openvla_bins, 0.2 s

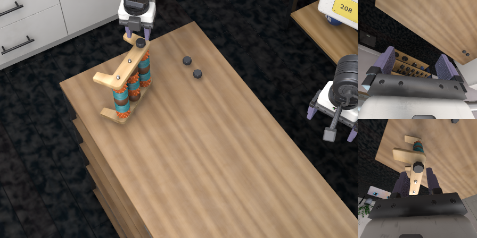R -114 -250 1641, 0 54 84, 99 13 -9, 40. L 359 7 1334, 0 53 85, -81 -49 31, 94. Camera 1516, 0 -53 -85

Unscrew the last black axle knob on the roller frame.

129 134 138 128 138 145 108 128 128 128 128 128 128 255
